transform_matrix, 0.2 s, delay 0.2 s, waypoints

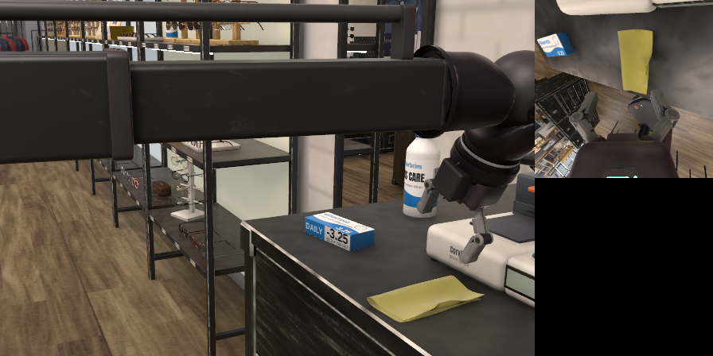R 701 -719 991, 32 33 -89, -60 -65 -46, 70. Camera 13 -755 1217, 91 33 -23, 34 -94 0
matrix: 0.733 -0.601 0.318 0.701 -0.680 -0.654 0.332 -0.719 0.008 -0.460 -0.888 0.991; gripper: 0.070

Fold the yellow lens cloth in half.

matrix: 0.735 -0.600 0.317 0.701 -0.678 -0.656 0.331 -0.719 0.009 -0.458 -0.889 1.033
